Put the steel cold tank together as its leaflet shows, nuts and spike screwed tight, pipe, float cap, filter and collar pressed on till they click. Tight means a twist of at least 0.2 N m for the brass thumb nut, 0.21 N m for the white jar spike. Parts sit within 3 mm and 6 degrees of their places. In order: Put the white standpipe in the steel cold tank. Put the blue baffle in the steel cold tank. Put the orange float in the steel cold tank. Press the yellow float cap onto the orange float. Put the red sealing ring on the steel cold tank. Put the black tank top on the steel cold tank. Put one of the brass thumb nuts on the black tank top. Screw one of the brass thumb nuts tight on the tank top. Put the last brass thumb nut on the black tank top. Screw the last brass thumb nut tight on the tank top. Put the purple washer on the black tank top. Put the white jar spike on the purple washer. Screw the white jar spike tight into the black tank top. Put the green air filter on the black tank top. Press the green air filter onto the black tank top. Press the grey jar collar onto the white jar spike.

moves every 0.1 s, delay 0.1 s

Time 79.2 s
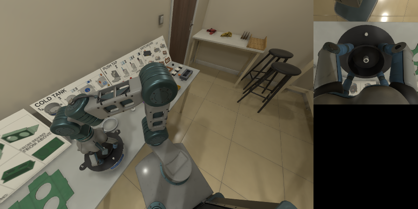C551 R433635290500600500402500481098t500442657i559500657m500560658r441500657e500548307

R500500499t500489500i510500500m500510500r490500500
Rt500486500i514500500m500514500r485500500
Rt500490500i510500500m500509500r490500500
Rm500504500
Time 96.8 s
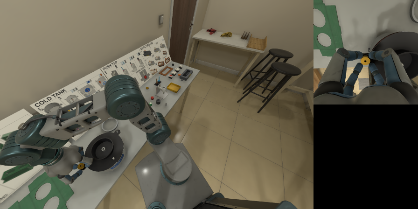C551 R413636271500600500599500514030t500476657i524500657m500525657r476500657e478553299

R500500500500512500500t500504500i495500500m500496500r504500500
R500500500500528500500t500499500i499500500m500496500r504500500
R501500500500546500500i501500500m500496500r502500500
R501500500500555500500t500502499i496500498m500499499r502500499e501502501
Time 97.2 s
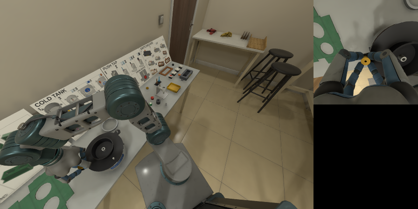C551 R413636271500600500599500484024t500477657i522500658m500521657r479500658e478553298

R500500500500557500500t500507498i490500496m500494497r508500496e500502501
R500500501500558500500t500511496i484500493m500489494r513500493e500501501
R500500500500558500500t500511495i484500492m500487493r516500492
R500499501500558500500
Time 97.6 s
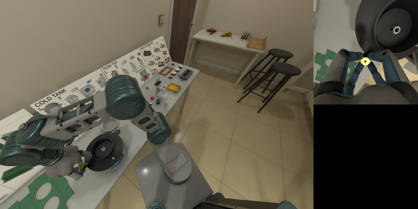C551 R413636271500600500555500417022t500479657i520500657m500520656r479500657e478553299

R500499501500557500500m500488494
R500499501500557500500
R501499501500557500500t500509496
R501499501500558500500
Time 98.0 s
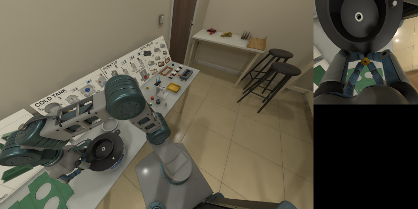C551 R413636271500600500487500401021t500479657i520500657m500520656r479500657e478553298

R501499501499558500500
R501499501499557500500
R501499501500557499500
R501499501500557499500
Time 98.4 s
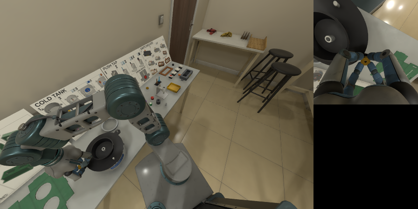C551 R413636271499600500413499452021t500479657i520500657m500520656r479500657e478552298

R501499501500557500500
R502499501500558500500
R502499501500558500500
R502499501500557500500
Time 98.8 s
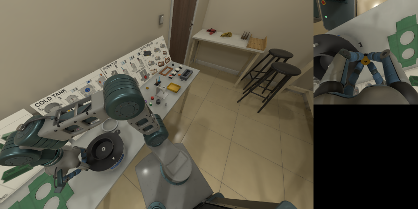C551 R413636271500600500405500532021t500479657i520500657m500520656r480500657e478552298

R502499500500557500500
R502499500499557500500
R502498500500557500500
R502499500500557500500
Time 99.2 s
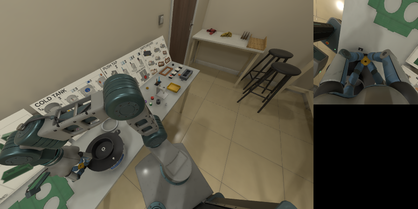C551 R413636271500600500459500591021t500479657i520500657m500520656r480500657e478551297

R502499500500557500500e501501502
R502499500500557500500
R502499500500558500500
R501499500500558500500
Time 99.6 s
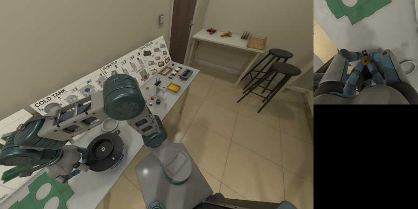C551 R413636271500600500540500592021t500479657i520500657m500519656r480500657e478551297

R501499500500553500500i484499493r515499493
R501499500500534500500i485499493r515499493
Ri485499493r515499493
R501499500500502500500i485499493r515499493
